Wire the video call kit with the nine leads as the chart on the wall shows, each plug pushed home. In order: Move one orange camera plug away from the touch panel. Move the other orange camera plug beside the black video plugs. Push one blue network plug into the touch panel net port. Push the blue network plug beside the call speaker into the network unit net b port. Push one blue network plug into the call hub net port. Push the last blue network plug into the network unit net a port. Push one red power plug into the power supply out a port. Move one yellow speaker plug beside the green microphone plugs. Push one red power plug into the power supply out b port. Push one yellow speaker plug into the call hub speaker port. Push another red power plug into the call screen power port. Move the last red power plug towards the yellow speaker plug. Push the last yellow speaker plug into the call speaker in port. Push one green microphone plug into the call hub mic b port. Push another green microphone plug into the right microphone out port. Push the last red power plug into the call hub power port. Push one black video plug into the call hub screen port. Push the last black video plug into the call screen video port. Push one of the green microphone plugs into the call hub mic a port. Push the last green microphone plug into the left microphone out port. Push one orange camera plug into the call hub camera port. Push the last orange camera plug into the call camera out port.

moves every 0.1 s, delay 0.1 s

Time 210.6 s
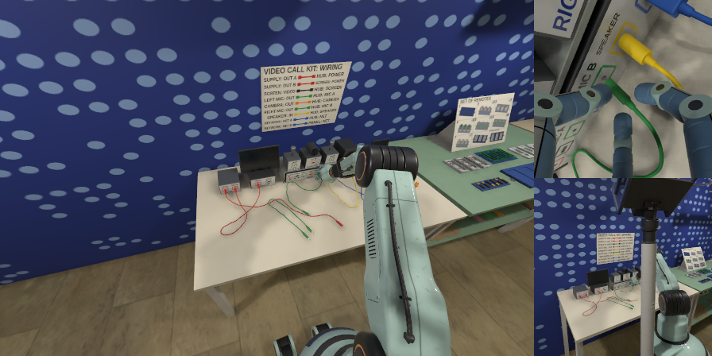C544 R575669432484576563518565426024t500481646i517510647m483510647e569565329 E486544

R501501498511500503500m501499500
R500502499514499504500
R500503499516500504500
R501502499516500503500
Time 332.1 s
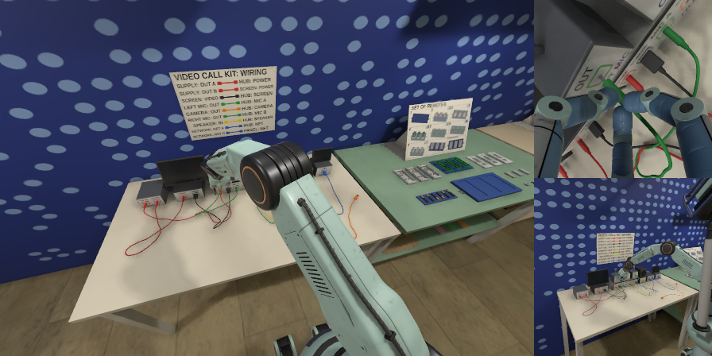C544 R446648399482585550527553420004t500487646i507505643m492504643e505552309 E486544

Rt500495500i509505504m491506504
R499500501501500500500i511506505m489507505
R500501500507501501500i512506505m488507505
R501501499512502503500i504502502m496502502
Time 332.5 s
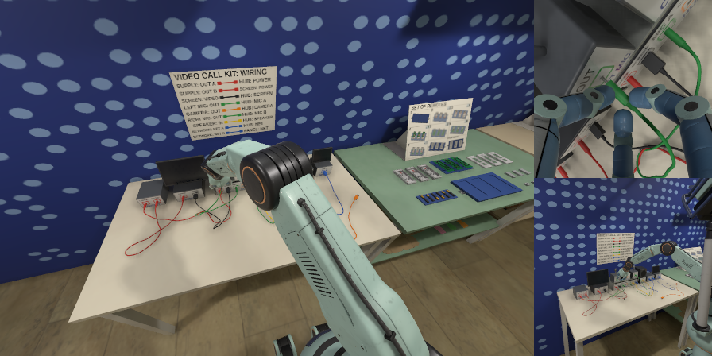C544 R446648400482583552526555421019t500482646i515509646m485509646e505552309 E486544

R500501498511502503500i500499500m501499500
R500502498509501503500i498499499
R500501499508501502500
R499501499507501502500
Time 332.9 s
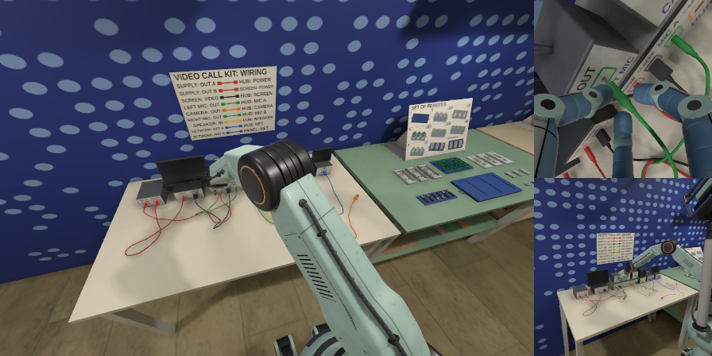C544 R446648399480574565522568430021t500482646i516509647m484509647e505550307 E486544

R499501499507501502500
R500501499507501502500
R501501499508501502500
R501502499509501502500
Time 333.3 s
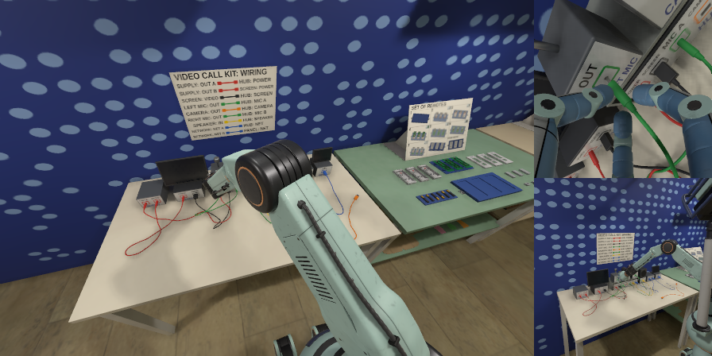C544 R446648399479566572519575437020t500482646i516509647m484509647e504549306 E486544

R500502499511502503500
R499502499514502504500
R499503499515502505500
R499503499514502505500
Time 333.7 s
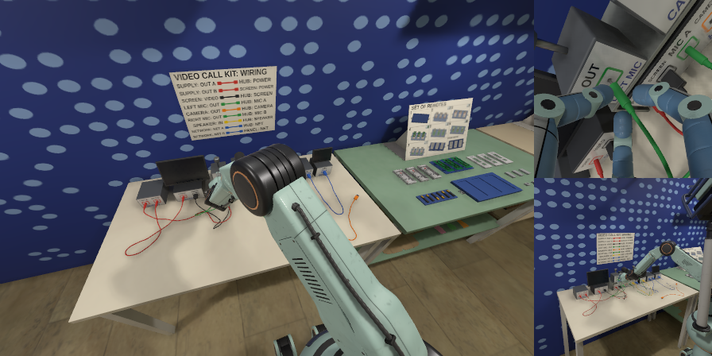C544 R446649399478551583514586451020t500482646i516509647m484509647e502551306 E486544

R499501499509501503500
hold
hold
hold
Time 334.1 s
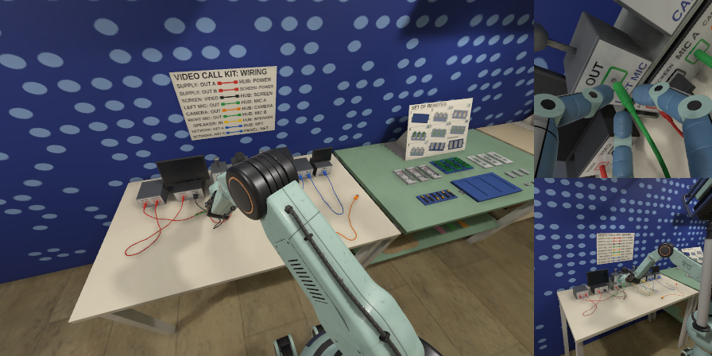C544 R446649399477541588510591460020t500482646i516509647m484509647e499555307 E486544

Rt500505501i487493495m513492494
Rt500505500i485491492m515492492
Rt500504500i486491491m515492491
Ri486492491m515493491
Ri485495491m515496491
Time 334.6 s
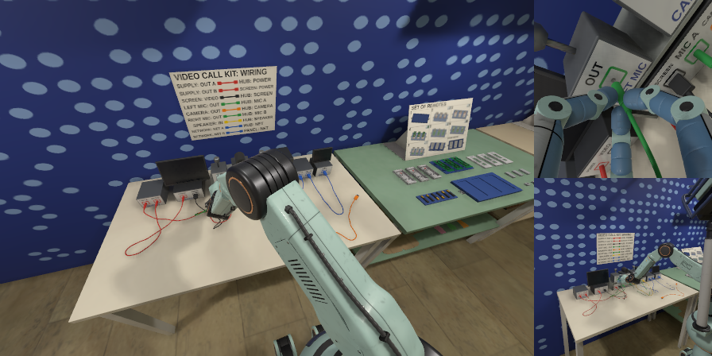C544 R446649399477541588510591460006t500486647i509503643m491502643e499555307 E486544

Ri485497492
Rm514499492
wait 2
R499501505
R499502510
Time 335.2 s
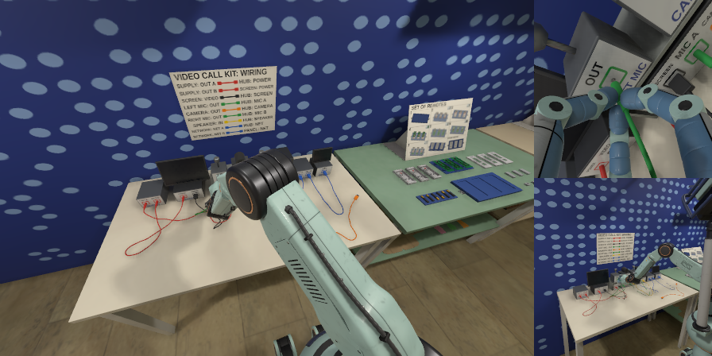C544 R446649399477541588510591460005t500486647i509501642m492501642e499555307 E486544

R498502512
R497501513
R497500513
R498499513
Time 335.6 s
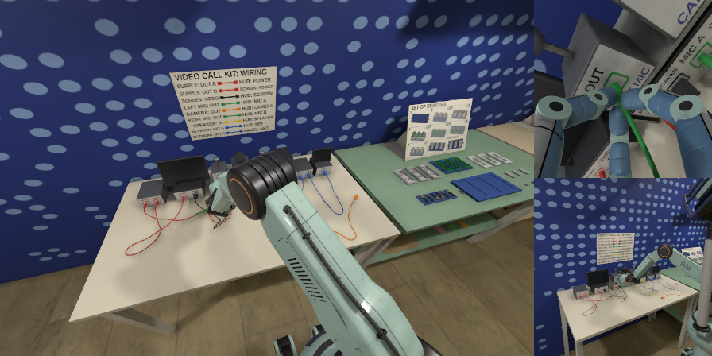C544 R445650402477541588510591460005t500486647i509502642m492501641e499557308 E486544

R497500512
R497501512
R498502512
R499502511
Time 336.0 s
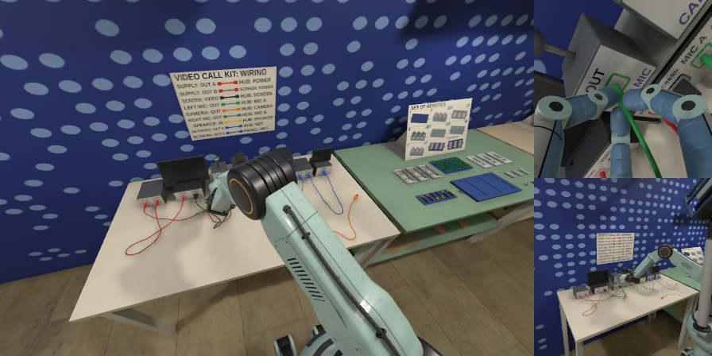C544 R445650403477541588510591460005t500486647i509503641m492502641e499557309 E486544

R500501506
R501500501
R501500499
R501500498
